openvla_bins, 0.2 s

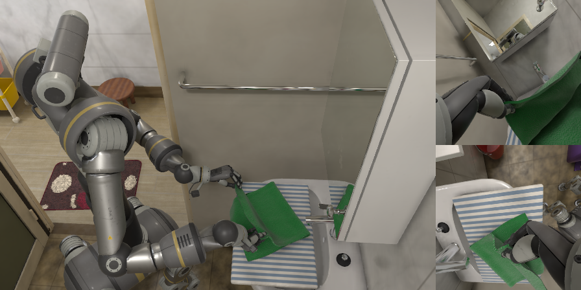R 147 293 1230, 79 -22 57, -21 77 60, 0, tips 11 35 104, 18 42 105, 3 44 106, -10 39 103, -23 40 92. L 74 148 1371, 69 55 46, -72 58 38, 0, tips 11 -34 105, 18 -41 105, 3 -42 106, -10 -39 103, -23 -40 92. Camera 2064, -5 -69 -72

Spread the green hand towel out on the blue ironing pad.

137 115 121 131 131 125 0 128 128 128 128 128 128 128 128 128 128 128 128 128 128 128 136 115 121 128 133 123 0 128 128 128 128 128 128 128 128 128 128 128 128 128 128 128
